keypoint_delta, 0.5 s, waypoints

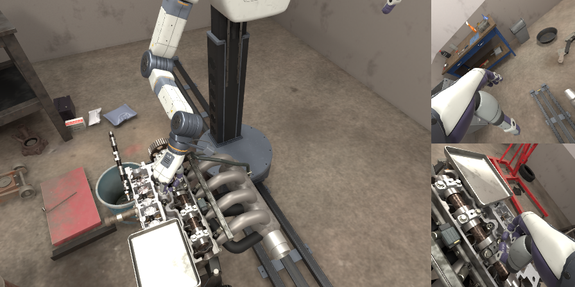R -142 731 478, 0 100 -1, -64 0 -77, 0, tips 17 35 106, 19 55 108, 7 45 63, -11 43 57, -22 42 52. L 364 216 508, 0 100 0, -44 0 90, 96, tips 15 12 123, 21 -106 124, 4 -106 125, -13 -107 122, -28 -104 102. Base. Camera 1474, -1 74 68, 100 1 0

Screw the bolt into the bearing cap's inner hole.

R504501501505500481492500521t501507497i501493496m500500500r500500500l500500500 L500500499 B500500500
